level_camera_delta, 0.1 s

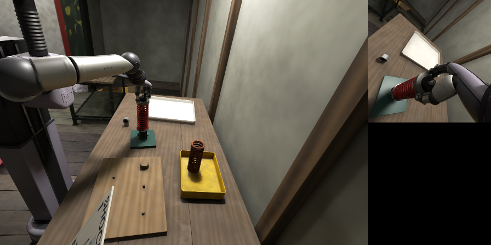R -148 319 708, 0 100 0, 37 0 93, 50, tips 13 9 105, 20 71 106, 5 71 105, -9 36 47. Base. Camera 539, 6 50 86, 99 -12 0

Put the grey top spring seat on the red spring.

R501500500500500500487t500501500i500499500m500499500r500500501 B500500500
